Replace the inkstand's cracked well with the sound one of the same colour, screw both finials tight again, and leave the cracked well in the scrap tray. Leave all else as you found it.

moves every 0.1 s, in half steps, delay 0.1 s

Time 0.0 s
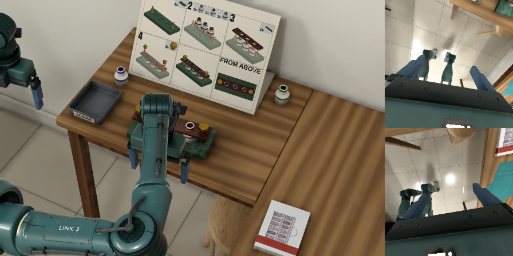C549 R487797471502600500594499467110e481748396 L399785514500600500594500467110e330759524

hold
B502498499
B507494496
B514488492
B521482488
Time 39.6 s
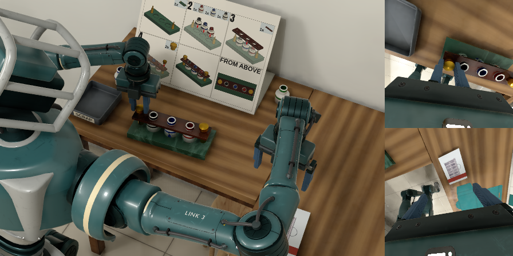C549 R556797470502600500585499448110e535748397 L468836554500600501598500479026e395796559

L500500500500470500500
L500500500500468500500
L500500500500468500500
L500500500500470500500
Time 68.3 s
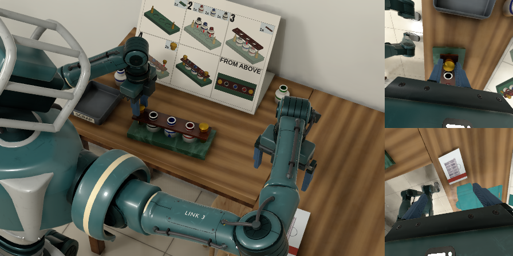C549 R556797470502600500585499448110e535748397 L469836554499600500551500586038e399811549

hold
hold
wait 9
L500500500500508500500
L500500500500530500500
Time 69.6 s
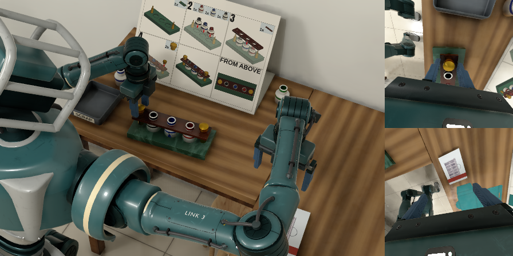C549 R556797470502600500585499448110e535748397 L469836554499600500555500583041e399810549

L500500500500552500500
L500500500500562500500
L500500500500562500500
L500500500500562500500
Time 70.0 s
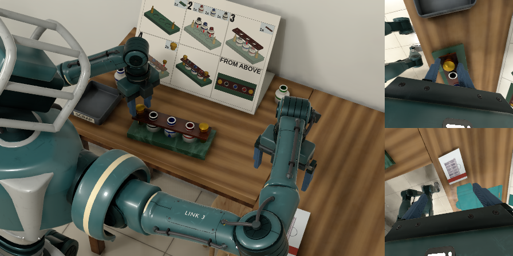C549 R556797470502600500585499448110e535748397 L468836554499600500583500556041e398808552

L500500500500562500500
L500498500500562500500
L500500500500562500500
L499500501500562500500
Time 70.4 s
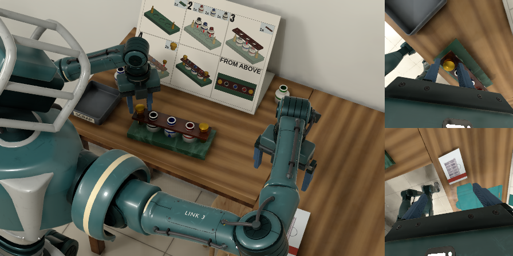C549 R556797470502600500585499448110e535748397 L468836554500600501599500513041e397805554

L499500501500562500500
L500500500500562500500
L500500500500564500500
L500500500500562500500
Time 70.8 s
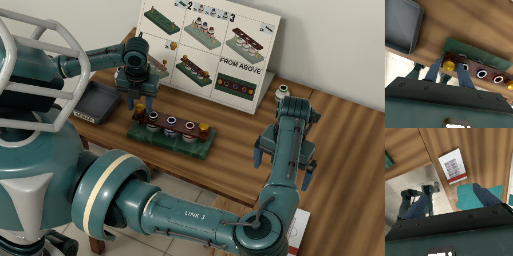C549 R556797470502600500585499448110e535748397 L468836554500600501594500467041e396803556

L500500500500562500500
L501500499500562500500
L500498500500562500500
L500500500500562500500
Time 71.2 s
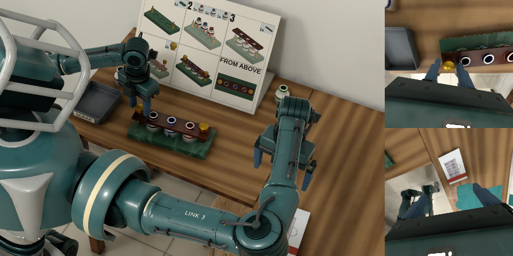C549 R556797470502600500585499448110e535748397 L468836554501600501569500428041e395800557

L500500500500562500500
L500500500500562500500
L500500500500562500500
L501500501500562500500
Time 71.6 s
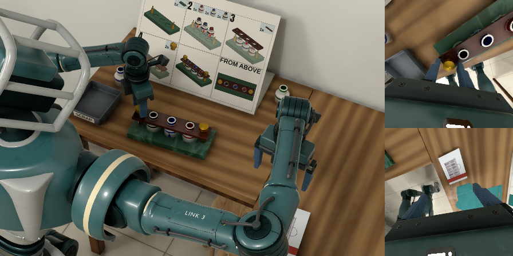C549 R556797470502600500585499448110e535748397 L468836555501600501530500405041e395798559

L501500501501562501500
L500500500501562501500
L500500500500562500500
L500500500500562500500
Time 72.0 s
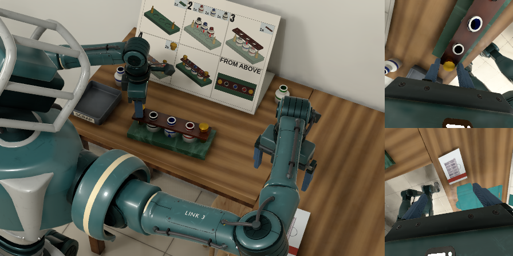C549 R556797470502600500585499448110e535748397 L468836555501600501484501401041e395795560

L500500500500562500500
L500500500500556500500
L500500500500532500500
hold
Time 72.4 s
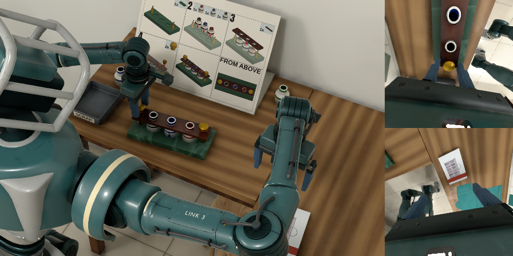C549 R556797470502600500585499448110e535748397 L468836555501600500449501414041e394794560

hold
hold
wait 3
L499500499500500500497
hold
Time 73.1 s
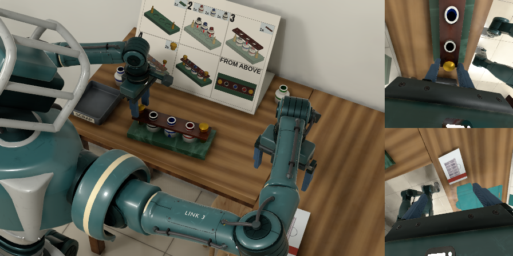C549 R556797470502600500585499448110e535748397 L468836555501600500449501414038e394794560

L500500500500500500497
hold
L500500500500500500497
hold
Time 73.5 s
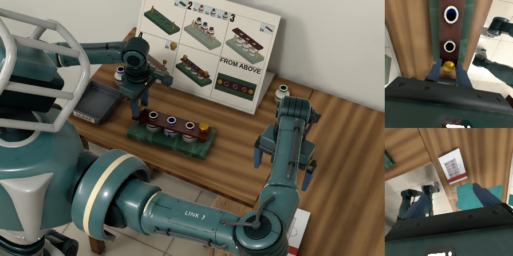C549 R556797470502600500585499448110e535748397 L468836555501600500449501414032e394794560

L500500500500500500497
hold
L500500500500500500497
hold
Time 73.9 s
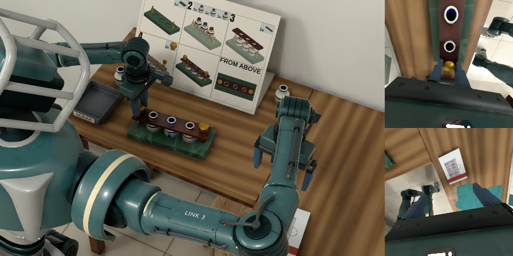C549 R556797470502600500585499448110e535748397 L468836555501600500449501414026e394794560

L500500500500500500497
hold
L500500500500500500497
L500500500500500500497
L500500500500500500497
hold
hold
L500500500500500500497
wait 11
L500500500500490500500
L500500500500460500500
L500500500500434500500
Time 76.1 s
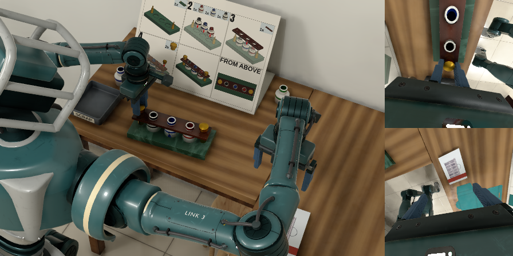C549 R556797470502600500585499448110e535748397 L468836555501600500455501411026e394794560

L500500500500422500500
L500500500500420500500
L500500500500420500500
L500500500500420500500
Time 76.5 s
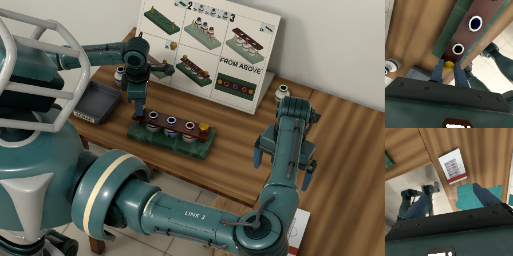C549 R556797470502600500585499448110e535748397 L468836555500600501510501401026e395798558

L500500500500420500500
L500500500499418499500
L500500500500420500500
L500500500500420500500
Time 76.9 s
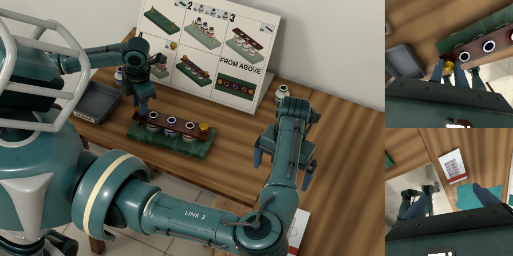C549 R556797470502600500585499448110e535748397 L468836555500600501565500424026e396802556

L500500500500420500500
L500500500500418500500
L500500500500418500500
L500500500500420500500
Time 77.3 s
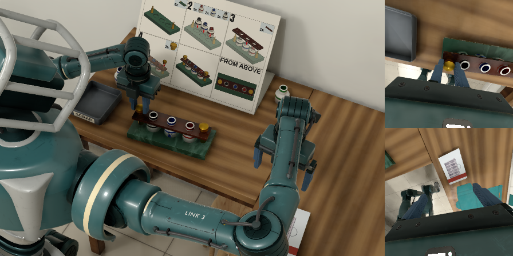C549 R556797470502600500585499448110e535748397 L468836554500600501596500474026e397806553

L500500500500420500500
L500500500500420500500
L500500500500420500500
L500500500500420500500
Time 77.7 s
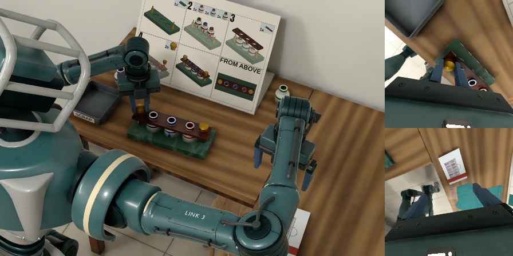C549 R556797470502600500585499448110e535748397 L468836554499600500595501532026e399810550

L500500500500420500500
L500500500500420500500
L500500500500430500500
L500500500500458500500
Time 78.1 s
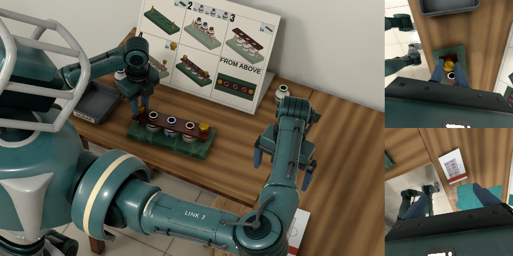C549 R556797470502600500585499448110e535748397 L469836554499600500561501579026e400811548

hold
hold
L500500500500500500500
hold
L500498500e498492507
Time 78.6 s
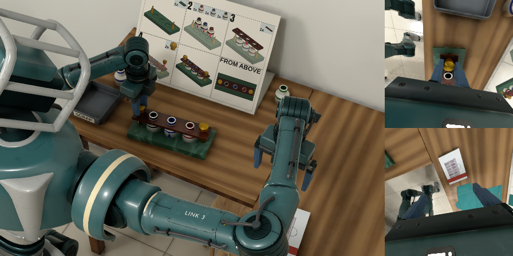C549 R556797470502600500585499448110e535748397 L469836554499600500551501586026e400811549

hold
L500500500
hold
hold
hold
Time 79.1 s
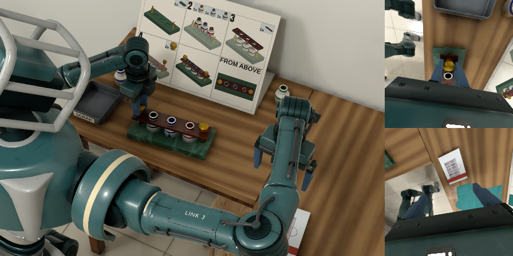C549 R556797470502600500585499448110e535748397 L469836554499600500551501586026e399810549

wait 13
L500500500500500500515
hold
hold
hold
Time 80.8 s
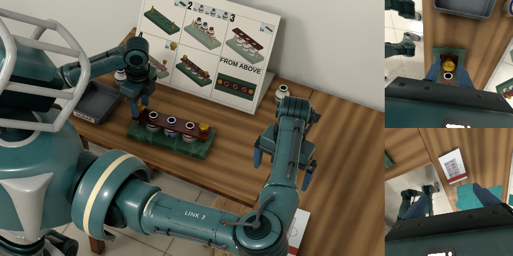C549 R556797470502600500585499448110e535748397 L469836554499600500551501586041e399810549

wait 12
L500498500
Le498492507
hold
Le497492508
hold
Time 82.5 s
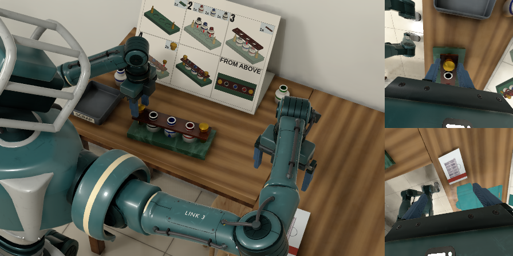C549 R556797470502600500585499448110e535748397 L469835554499600500551501586041e399809551

hold
hold
L500500500500514500500
L500500500500538500500
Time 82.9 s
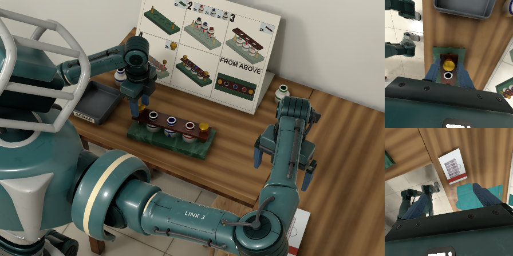C549 R556797470502600500585499448110e535748397 L469835554499600500552501586041e399808551

L500500500500556500500
L500500500500562500500
L500500500500564500500
L500500500500564500500
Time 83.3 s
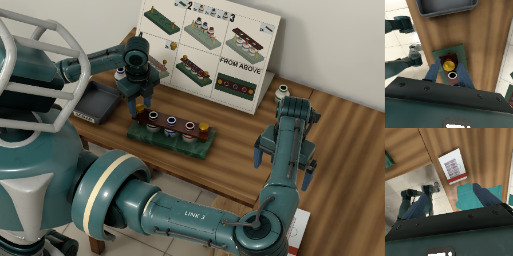C549 R556797470502600500585499448110e535748397 L468835554499600500581500558041e398806553

L500500500500562500500
L499498501500562500500
L499500501500562500500
L500500500500562500500
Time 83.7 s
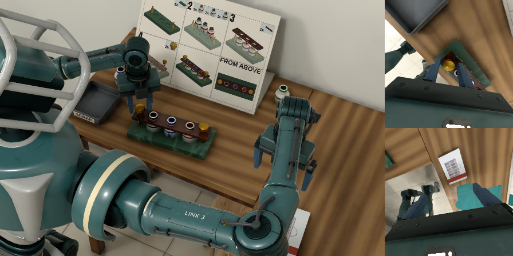C549 R556797470502600500585499448110e535748397 L468835554499600501599501515041e397803555

L501500499500562500500
L500500500500562500500
L500500500500562500500
L501500501500562500500
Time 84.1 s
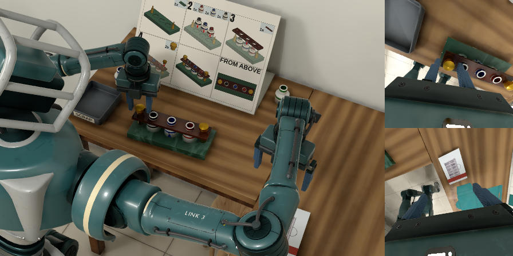C549 R556797470502600500585499448110e535748397 L468835554500600501595501469041e396801557

L500500500500562500500
L500500500500562500500
L500498500500562500500
L500500500500562500500
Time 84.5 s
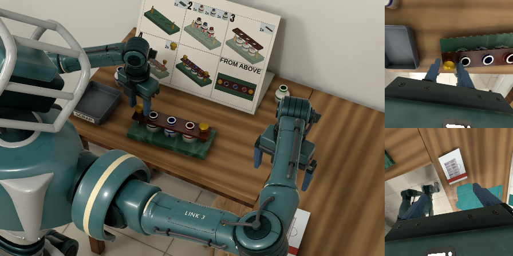C549 R556797470502600500585499448110e535748397 L468835555501600501571501430041e395798558

L500500500500562500500
L500500500500562500500
L500500500500562500500
L500500500500562500500
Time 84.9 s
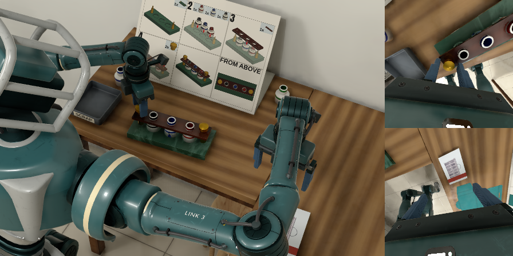C549 R556797470502600500585499448110e535748397 L468835555501600501532501405041e394796559

L500500500501562501500
L500500500500562500500
L501500501500562500500
L500500500500562500500
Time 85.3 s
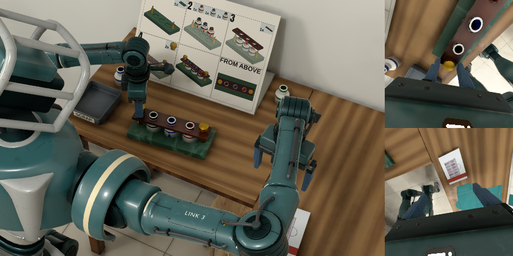C549 R556797470502600500585499448110e535748397 L468835555501600501487501401041e394794560

L501500499500562500500
L500500500500548500500
L499500501500524500500
hold
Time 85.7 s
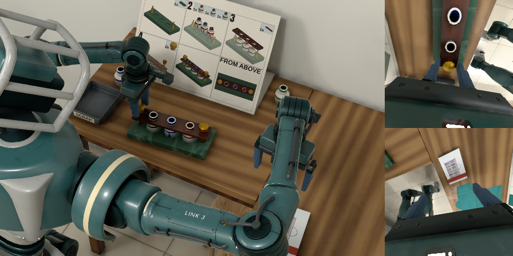C549 R556797470502600500585499448110e535748397 L468835555501600500450501413041e394793561

hold
hold
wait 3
L500500500500500500497
hold
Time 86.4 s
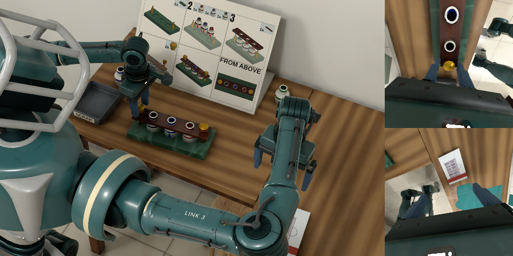C549 R556797470502600500585499448110e535748397 L468835555501600500449501414038e394793561

L500500500500500500497
hold
L500500500500500500497
hold
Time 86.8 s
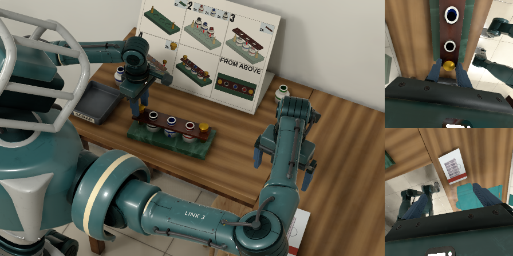C549 R556797470502600500585499448110e535748397 L468835555501600500449501414032e394793561

L500500500500500500497
hold
L500500500500500500497
hold
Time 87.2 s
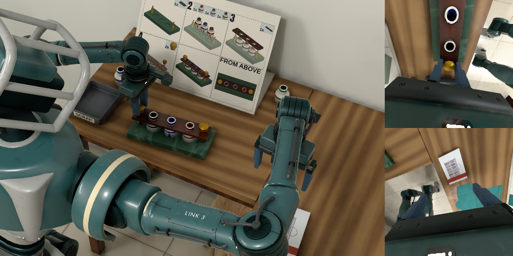C549 R556797470502600500585499448110e535748397 L468835555501600500449501414026e394793561

L500500500500500500497
hold
L500500500500500500497
L500500500500500500497
L500500500500500500497
hold
hold
L500500500500500500497
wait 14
L500500500500482500500
L500500500500450500500
L500500500500428500500
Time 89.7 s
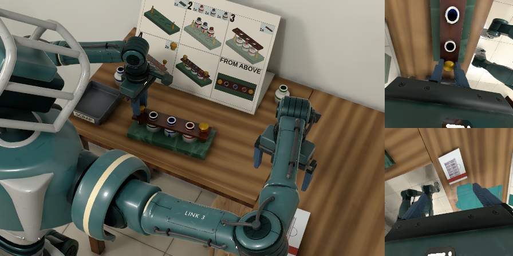C549 R556797470502600500585499448110e535748397 L468835555501600500458501409026e394794561

L500500500500420500500
L500500500500420500500
L500500500500420500500
L500500500500420500500
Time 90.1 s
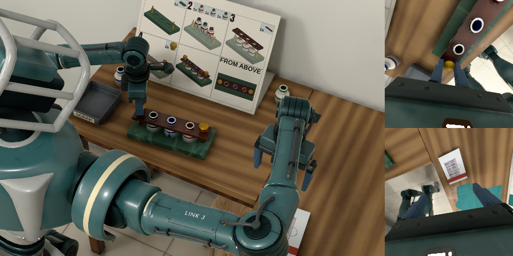C549 R556797470502600500585499448110e535748397 L468835555501600501515501401026e395797559

L500500500500420500500
L500500500500420500500
L500500500500418500500
L500500500500418500500
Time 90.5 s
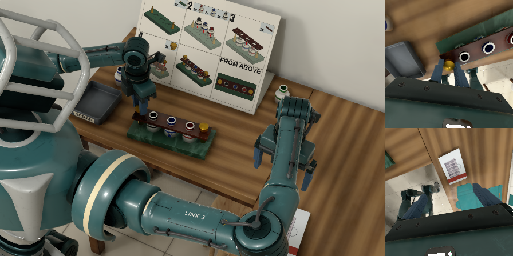C549 R556797470502600500585499448110e535748397 L468835555500600501568501427026e396800557

L500500500500420500500
L500500500500420500500
L500500500500420500500
L501500499500420500500
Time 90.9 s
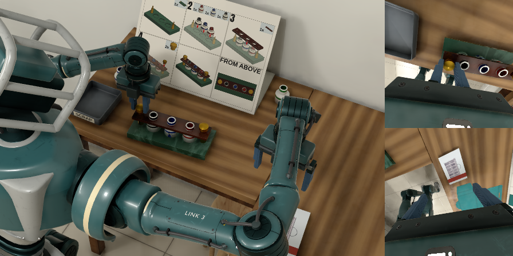C549 R556797470502600500585499448110e535748397 L468835554499600501598501478026e397804554

L500500500500420500500
L500500500500420500500
L500500500500420500500
L500500500500420500500
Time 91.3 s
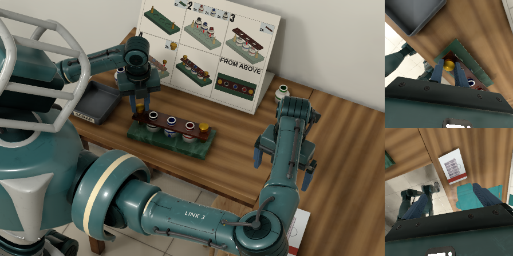C549 R556797470502600500585499448110e535748397 L468835554499600500593501537026e399809551

L500500500500420500500
L500500500500420500500
L500500500500438500500
L500500500500468500500
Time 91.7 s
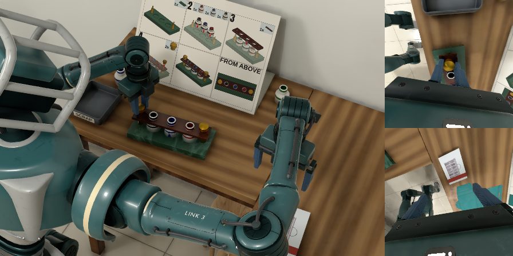C549 R556797470502600500585499448110e535748397 L469835554499600500557501582026e400811549

hold
hold
L500500500500500500500
hold
L500498500e497492508
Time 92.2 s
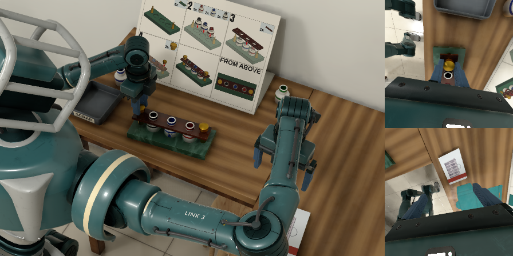C549 R556797470502600500585499448110e535748397 L469835554499600500550501586026e400811549

hold
Le495490510
L500496500
Le497490508
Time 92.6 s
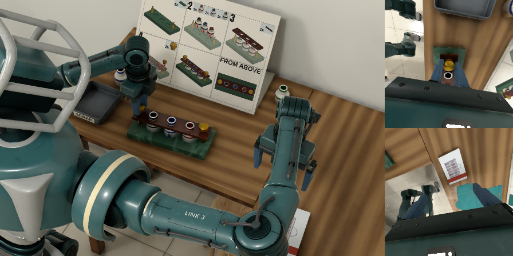C549 R556797470502600500585499448110e535748397 L469835554499600500550501586026e399809551

L500498500
L500498500e497490505
hold
L500496500e497490508
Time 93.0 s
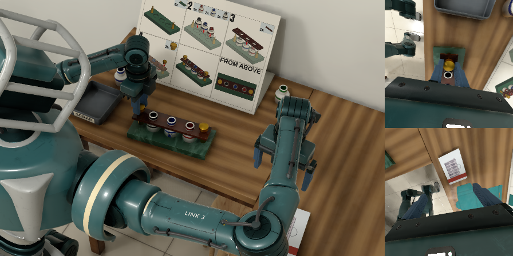C549 R556797470502600500585499448110e535747397 L469834554499600500550501586026e398807552

hold
hold
hold
L501498499
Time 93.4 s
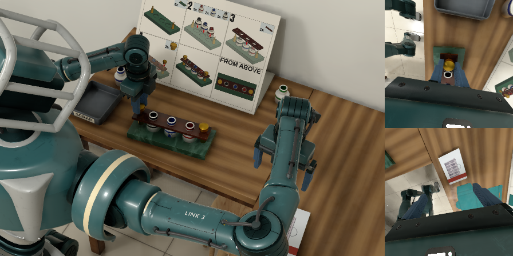C549 R556797470502600500585499448110e535748397 L469834554499600500550501586026e398806553

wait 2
L500500500
L500502500
hold
L500504500
L500506500
hold
